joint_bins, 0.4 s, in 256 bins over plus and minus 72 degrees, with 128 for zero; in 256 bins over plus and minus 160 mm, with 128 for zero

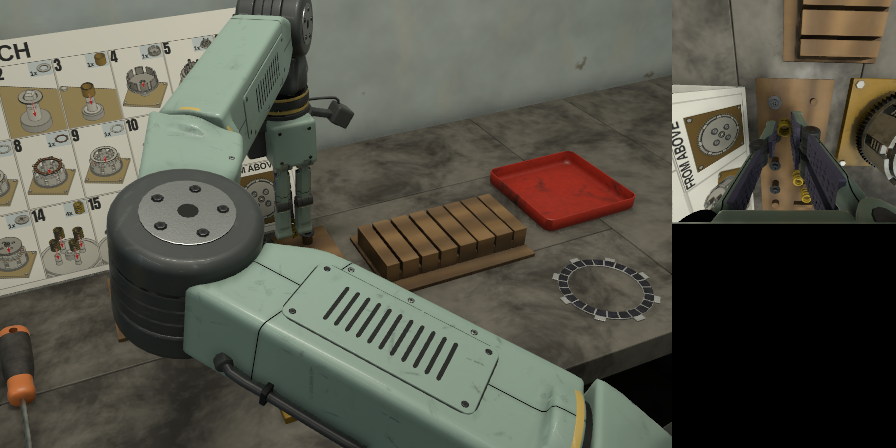R joints -40 103 87 81 78 95 56, 808 -14 63, 0 0 -100, -99 14 0, 17. Torso joints 568. Base. Camera 167 286 538, 71 -41 -57, -51 -86 -3

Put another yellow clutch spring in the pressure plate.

118 136 120 141 119 132 104 30 128 128 128 128
